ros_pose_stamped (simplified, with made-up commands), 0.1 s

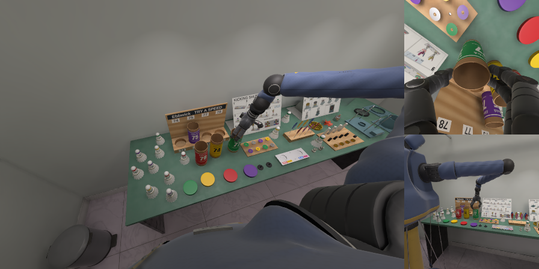R 615 -419 173, 20 17 -97, -62 79 0, 72, tips 0 -49 176, 15 45 178, -15 45 178. Base. Camera 130 -33 811, 63 -20 -75, -30 -95 0
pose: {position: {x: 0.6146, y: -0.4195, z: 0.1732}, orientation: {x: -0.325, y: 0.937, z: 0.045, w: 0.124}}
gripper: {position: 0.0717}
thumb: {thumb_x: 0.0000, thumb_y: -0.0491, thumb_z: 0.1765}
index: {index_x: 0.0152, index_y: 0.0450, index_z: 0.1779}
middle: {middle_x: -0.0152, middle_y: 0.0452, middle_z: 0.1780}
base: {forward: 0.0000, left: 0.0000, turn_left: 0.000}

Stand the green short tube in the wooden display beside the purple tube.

pose: {position: {x: 0.6149, y: -0.4194, z: 0.1956}, orientation: {x: -0.324, y: 0.937, z: 0.045, w: 0.124}}
gripper: {position: 0.0568}
thumb: {thumb_x: 0.0000, thumb_y: -0.0386, thumb_z: 0.1755}
index: {index_x: 0.0152, index_y: 0.0363, index_z: 0.1769}
middle: {middle_x: -0.0152, middle_y: 0.0365, middle_z: 0.1770}
